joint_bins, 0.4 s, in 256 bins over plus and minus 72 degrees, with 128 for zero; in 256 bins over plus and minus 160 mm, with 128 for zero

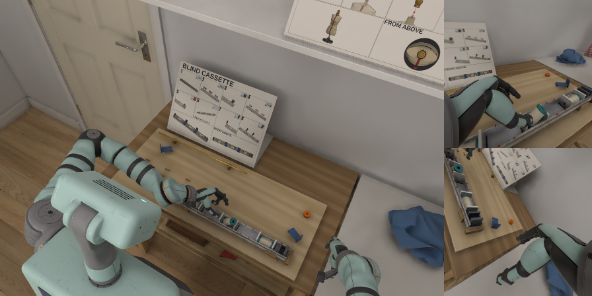R joints 23 118 -34 113 132 -31 -14, 441 -426 143, 0 -1 -100, 91 42 0, 74, tips 13 -4 104, 17 81 107, 3 83 105. L joints 82 46 -84 123 36 -59 148, 446 -60 103, -4 -70 -72, -100 7 -1, 25, tips 12 -13 104, 13 -66 105, 5 -36 62. Torso joints 205. Base. Camera -39 -340 1128, 54 31 -78, 50 -87 0

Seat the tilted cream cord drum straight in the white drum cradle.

128 128 128 128 127 128 129 234 128 128 128 128 128 128 128 128 128 120 132 129 129 117 135 127 80 128 128 128 128 128 128 128 128 128 128 128 128 128
